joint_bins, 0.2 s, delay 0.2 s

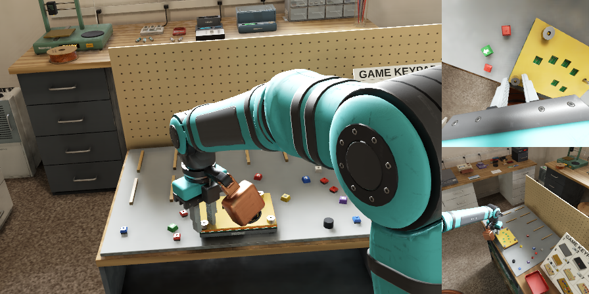R joints -2 10 107 0 63 168, 722 23 786, 0 0 -100, 24 -97 0, 28. Base. Camera -30 287 1412, 81 -34 -49, -42 -91 -6

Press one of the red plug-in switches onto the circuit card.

128 127 125 128 131 112 64 128 128 128
